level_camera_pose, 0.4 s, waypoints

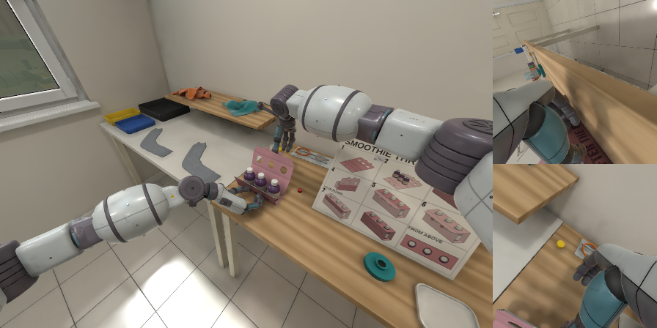R 156 446 677, -14 97 -18, 59 23 77, 82, tips 21 7 153, 29 109 155, 6 109 155. L 18 548 501, 59 34 73, -70 -24 67, 35, tips 21 -31 152, 30 -86 154, 6 -88 154. Base. Head 9 38. Camera 583, 0 61 79, 100 0 0
R539612419486597482559523577082t500500500i500500500m500500500 L505637375559534573430476567035t500500500i500500500m500500500 B500500500 E500500

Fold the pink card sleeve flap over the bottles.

R528610405476592468556540573082m500501500 L507637379559534574430476567044t500506501i500498500m500498500 E499500
